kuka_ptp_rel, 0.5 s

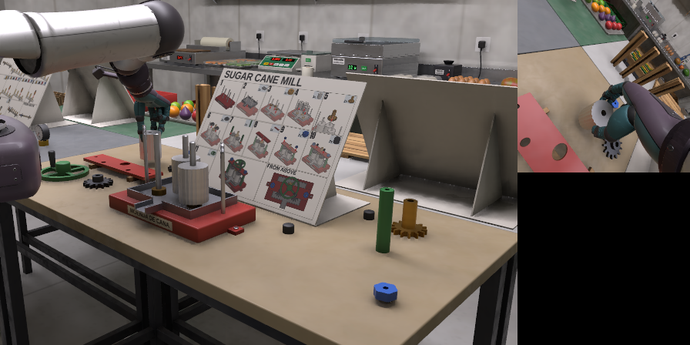R joints -15 85 74 66 -110 52 56, 544 512 84, 0 0 -100, 80 61 0, 50, tips 15 14 125, 24 79 125, 6 79 125, -10 41 58, -21 41 53. Torso joints 782. Base. Camera 2 -839 391, 53 80 -28, 83 -55 1

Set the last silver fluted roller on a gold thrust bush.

PTP_REL {A1 16.13, A2 -8.51, A3 5.26, A4 21.44, A5 3.04, A6 3.08, A7 1.92}
GRIP(34.8)
SET_little({little_x -0.3, little_y 1.2, little_z -1.8})
